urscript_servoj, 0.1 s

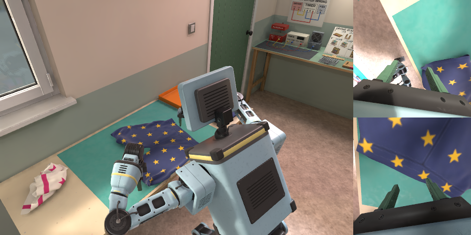R joints 132 26 -91 83 -83 93 -71, 582 -129 77, 0 0 -100, 79 62 0, 70. L joints 130 91 -70 138 109 -107 -68, 313 385 127, 0 1 -100, 89 -45 -1, 74. Torso joints 290. Base. Camera -448 698 1091, 66 -48 -58, -60 -80 -2
servoj([2.3083, 0.4543, -1.5956, 1.4552, -1.4528, 1.6235, -1.2350]) # right
rq_move(93) # right
servoj([2.2685, 1.5951, -1.2252, 2.4039, 1.9056, -1.8709, -1.1846]) # left
rq_move(84) # left
set_torso([0.290])
set_base([0.000, 0.000, 0.0000])

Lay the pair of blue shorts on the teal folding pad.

servoj([2.2280, 1.5032, -1.2466, 2.4043, 1.8617, -1.8265, -0.9735]) # left
rq_move(112) # left
